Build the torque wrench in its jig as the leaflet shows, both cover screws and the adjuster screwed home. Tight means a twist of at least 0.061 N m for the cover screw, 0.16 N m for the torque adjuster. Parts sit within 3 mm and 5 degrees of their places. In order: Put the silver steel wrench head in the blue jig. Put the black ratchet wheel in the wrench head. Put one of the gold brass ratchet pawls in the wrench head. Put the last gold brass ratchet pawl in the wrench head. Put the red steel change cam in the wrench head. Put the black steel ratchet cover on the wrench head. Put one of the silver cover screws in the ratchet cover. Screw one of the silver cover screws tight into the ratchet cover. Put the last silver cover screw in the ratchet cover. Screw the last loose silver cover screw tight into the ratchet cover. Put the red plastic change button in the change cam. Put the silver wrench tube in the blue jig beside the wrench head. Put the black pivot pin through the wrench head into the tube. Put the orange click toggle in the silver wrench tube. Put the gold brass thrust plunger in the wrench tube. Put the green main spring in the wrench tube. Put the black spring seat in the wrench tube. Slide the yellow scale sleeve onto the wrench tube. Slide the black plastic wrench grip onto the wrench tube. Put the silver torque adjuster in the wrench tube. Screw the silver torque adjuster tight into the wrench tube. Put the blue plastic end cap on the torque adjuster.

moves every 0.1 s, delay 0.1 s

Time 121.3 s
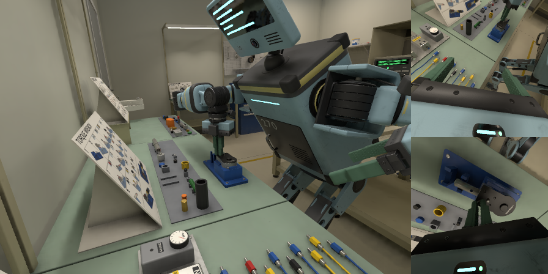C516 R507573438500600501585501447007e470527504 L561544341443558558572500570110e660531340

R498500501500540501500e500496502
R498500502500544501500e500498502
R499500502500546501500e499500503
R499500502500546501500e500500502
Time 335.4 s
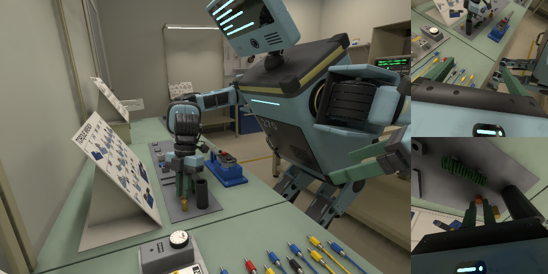C516 R476587391488597480587500450016e476531479 L561544341443558558572500570110e660531340

R501494500
R500495500
R500495500
R500495500
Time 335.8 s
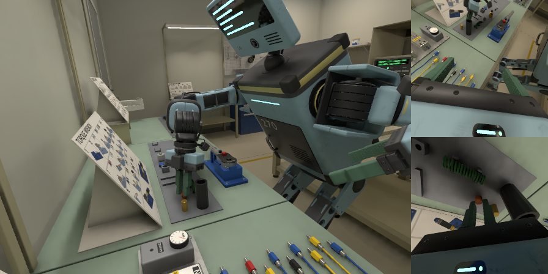C516 R477585391488597480587500450016e476530479 L561544341443558558572500570110e660531340

hold
hold
hold
R500497500
R500494501
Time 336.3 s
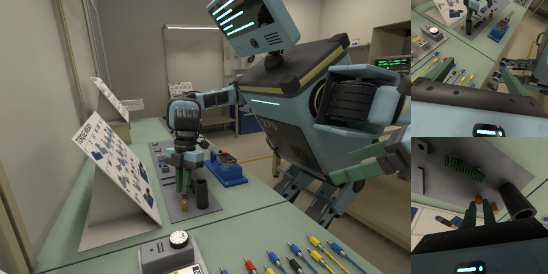C516 R477584391488597480587500450016e476529479 L561544341443558558572500570110e660531340

R500488502
R500483503
R501479506500501500500
R501479510501502498500
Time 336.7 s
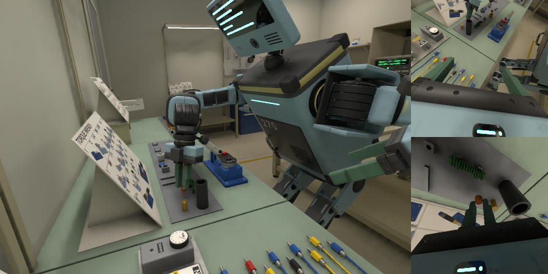C516 R477579392488597480587500450016e475526480 L561544341443558558572500570110e660531340

R501481515500505494500
R502486520499509490500
R503490523498511488500
R503493524498511487500
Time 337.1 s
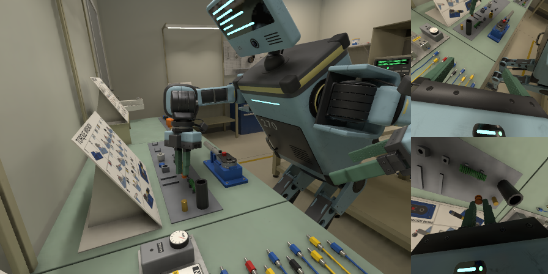C516 R477571399495598480582493443016e473523486 L561544341443558559572500570110e660531340

R502494524499511487500e496503527
R502495524499511488500e497503527
R503496525498511488500e497506529
R503498525499511487500
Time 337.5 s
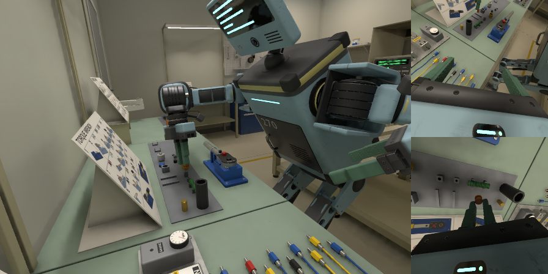C516 R478568409510597478568477430016e470525498 L561544341443557559572500570110e661530340

R502496524499511487500
R503496523498511488500
R502496523498511488500
R502496524499511488500
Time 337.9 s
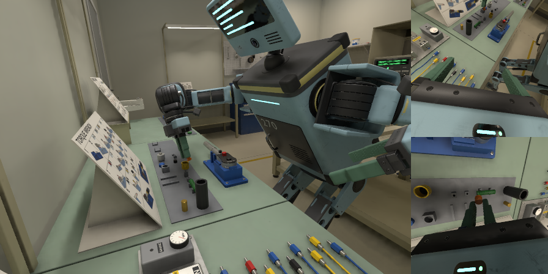C516 R479566420524593473549464421016e469529511 L561544341443558558572500570110e660531340

R502496523499511487500
R502496522498511487500
R502496523498511488500
R502495523499511488500
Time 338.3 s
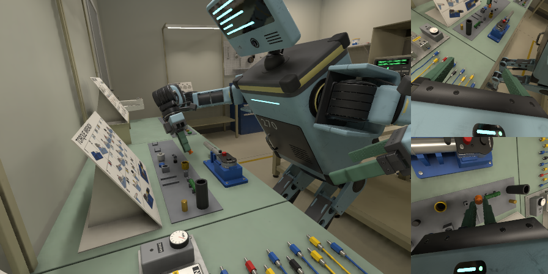C516 R479564431536587466527455415016e471532524 L561544341443558559572500570110e660531340

R502495523499511487500
R502495522498511487500
R502495523498511488500
R501495523499511488500e513501529
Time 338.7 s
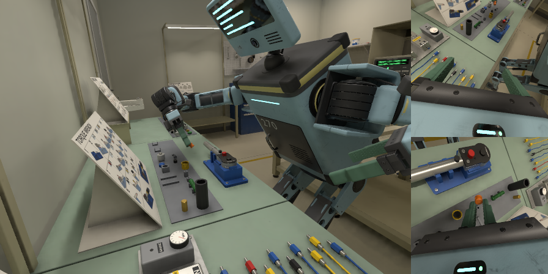C516 R479562441546578458503451413016e475535537 L561544341443558559572500570110e660531340

R501494523499510488500e514499528
R501495523498510488500
R501496523498511487500
R501497523498511487500
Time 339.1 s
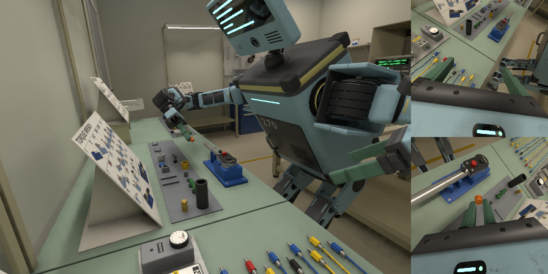C516 R479560451551569448480451415016e480536550 L561544341443558559572500570110e661530340

R502498524499511488500
R503499524499511488500
R504501524498511487500
R505502524498511487500
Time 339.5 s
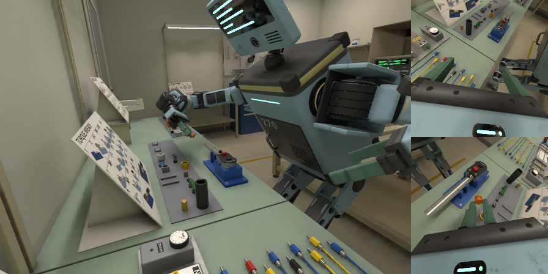C516 R480559462553558438456456421016e489536562 L561544341443558559572500570110e661530340

R505503524498511488500
R506504522498511488500
R507505521499511488500
R507505521499510488500
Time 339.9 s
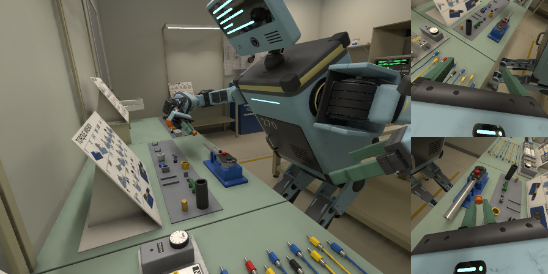C516 R482560472552546428436465432016e500534574 L561544341443558559572500570110e661530340

R506505521498511488500
R506506521498511488500
R507506522498511487500
R507506521498511487500
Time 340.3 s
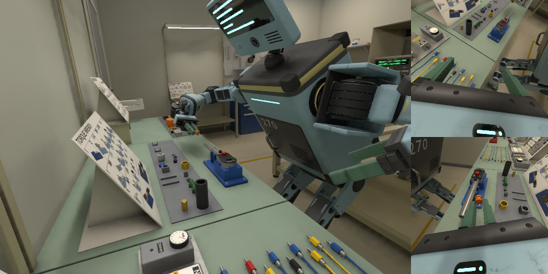C516 R484563482546535419420478445016e511529582 L561544341443558559572500570110e661530340

R506506521499511488500
R505507522499510489500
R506509522498509490500
R507511520499507492500
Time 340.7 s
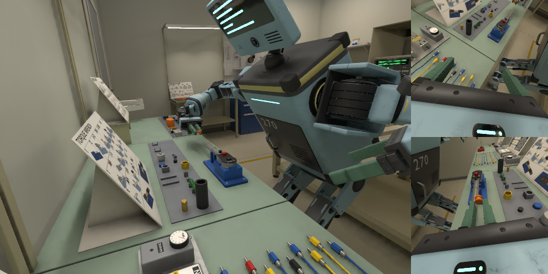C516 R487565492537526411409493460016e520522588 L561544341443558558572500570110e661530340

R506516515500503496500
R505521510
R504521504
R504519501
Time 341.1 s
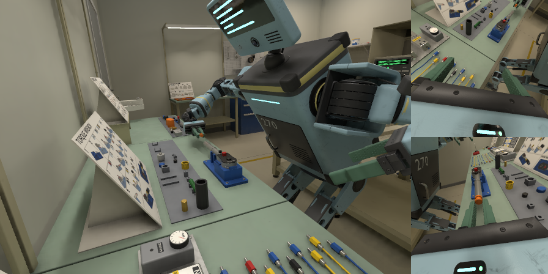C516 R489572499533523408406500466016e523519589 L561544341443558558572500570110e661530340

R502514499500500500500
R501508499
R501503500
R501501500
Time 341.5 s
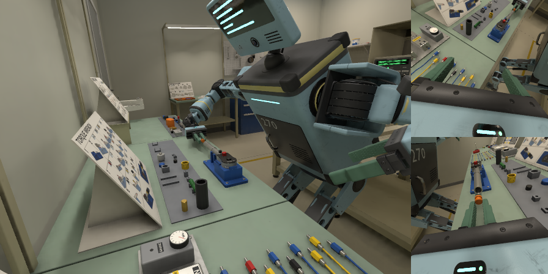C516 R490579499533523408406500466016e521522588 L561544341443558558572500570110e661530340

hold
hold
R500500498
R501500495
R502499491
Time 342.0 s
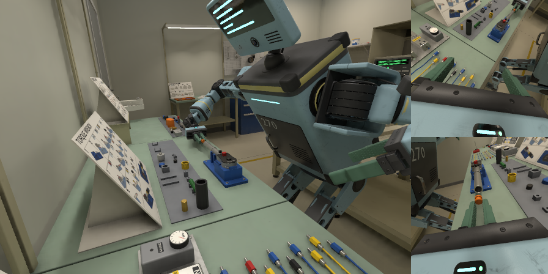C516 R490579498533523409406500466016e521522588 L561544341443558558572500570110e660530340

R502499489
R502500488
R503500488
R503500491
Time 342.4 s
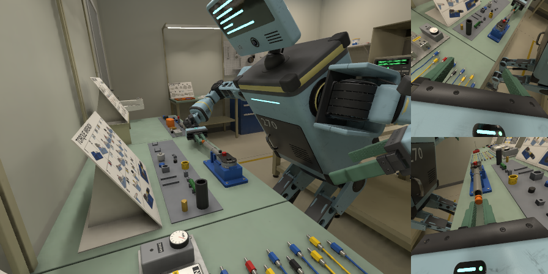C516 R491579494533523409406500466016e520523588 L561544341443558558572500570110e660530340

R502500495
R501499497
hold
R499500500
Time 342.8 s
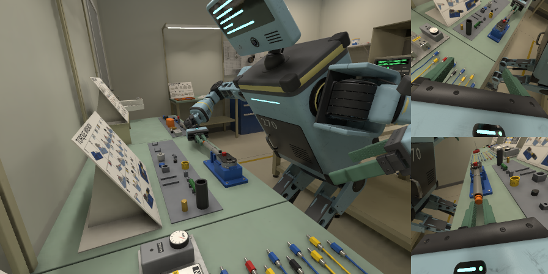C516 R493579491533523409406500466016e520524587 L561544341443558558572500570110e660530340

hold
hold
R501500500
R502501499
R502501498
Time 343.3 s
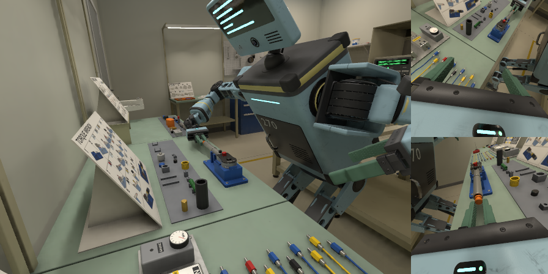C516 R493579491533523409406500466016e520524587 L561544341443558558572500570110e660530340

R501500498
R501500498
R501500497
R501500497
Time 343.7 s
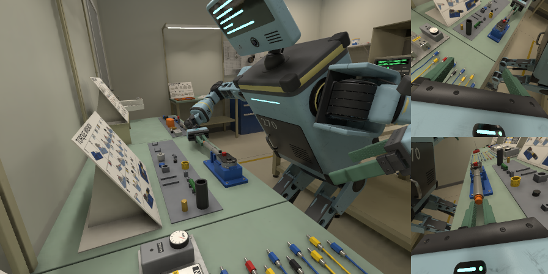C516 R493579490533523409406500466016e519524587 L561544341443558558572500570110e660530340

R500500497
R500500498
hold
hold
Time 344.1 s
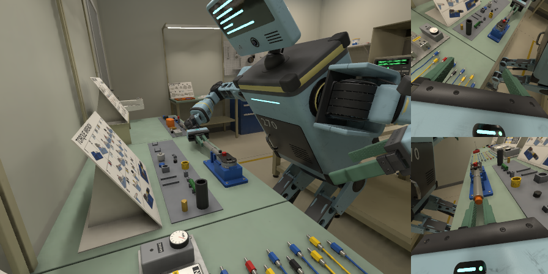C516 R493579489533523409406500466016e519525587 L561544341443558558572500570110e660530340

R501499499
R501499498
R501499497
R501500497
R501500497
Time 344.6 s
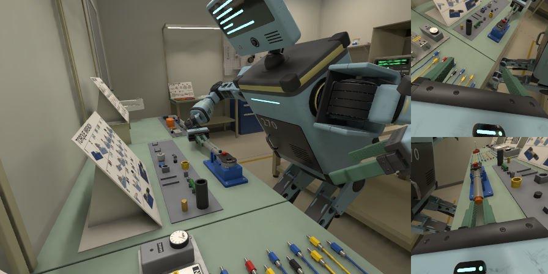C516 R494579488533523409406500466016e519525587 L561544341443558558572500570110e660530340

R501500497
hold
hold
R501500499
R500500499500500500504
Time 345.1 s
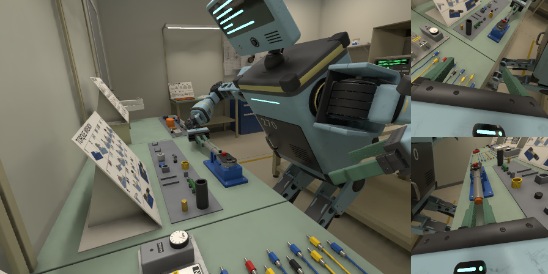C516 R494579488533523408406500466016e519525587 L561544341443558558572500570110e660530340

hold
hold
hold
R501500500
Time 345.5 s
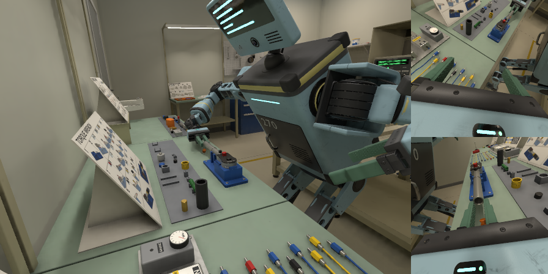C516 R494579488533523408406500466020e519525587 L561544341443558558572500570110e661530340

hold
R500500502
R499501504
R499503504
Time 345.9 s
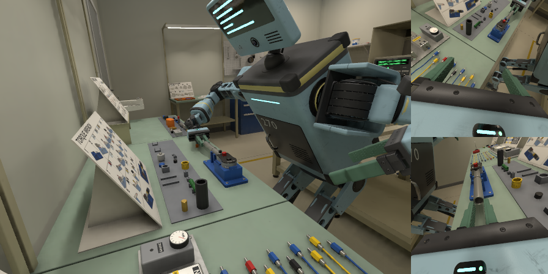C516 R494579488533523408406500466020e519525587 L561544341443558558572500570110e661530340

R500502503
hold
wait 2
R499499500
R499498501500500500504
